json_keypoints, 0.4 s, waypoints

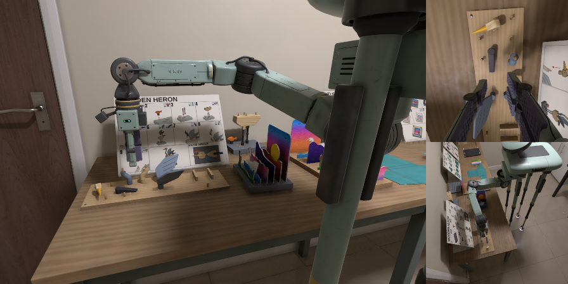R 497 506 115, -1 0 -100, 100 2 -1, 33. Base. Camera -156 398 364, 93 -19 -31, -20 -98 1
{"arm": {"points": [498.0, 505.7, 234.5, 470.6, 505.5, 114.7, 523.9, 506.9, 114.4]}, "base": [0.0, 0.0, 0.000]}

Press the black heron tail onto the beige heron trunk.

{"arm": {"points": [483.0, 551.6, 186.7, 456.1, 552.4, 66.8, 509.4, 553.7, 66.7]}}
